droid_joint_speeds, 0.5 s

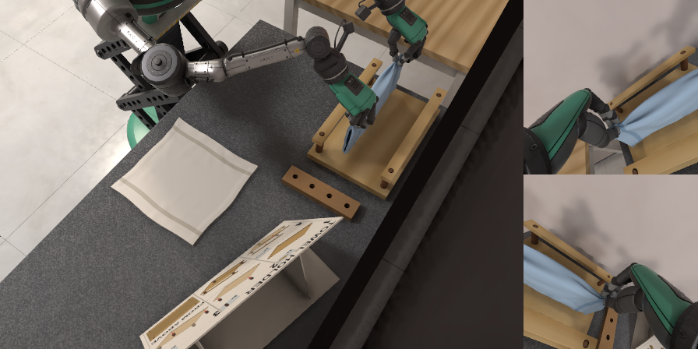R joints 87 19 -63 64 43 -73 40, 715 -91 184, 8 0 -100, 100 0 8, 0, tips 14 38 126, 26 49 125, 7 54 126, -10 43 56, -22 42 51. L joints 78 19 -45 67 33 -78 30, 716 140 182, 8 0 -100, -100 0 -8, 1, tips 16 -30 124, 23 -46 124, 6 -46 125, -10 -43 56, -22 -42 51. Torso joints 231. Base. Camera 924 -774 1077, -30 42 -86, 82 57 0

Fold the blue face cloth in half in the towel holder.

[-0.06, 0.10, 0.02, 0.22, 0.03, -0.13, 0.07, 1.00, 0.000, 0.000, 0.000, 0.000, 0.000, 0.000, 0.000, 0.000, 0.000, 0.000, 0.000, 0.000, 0.000, 0.000, 0.000, -0.09, 0.07, 0.01, 0.21, 0.03, -0.15, 0.06, 1.00, 0.000, 0.000, 0.000, 0.000, 0.000, 0.000, 0.000, 0.000, 0.000, 0.000, 0.000, 0.000, 0.000, 0.000, 0.000, 0.000, 0.000, 0.000, 0.000]
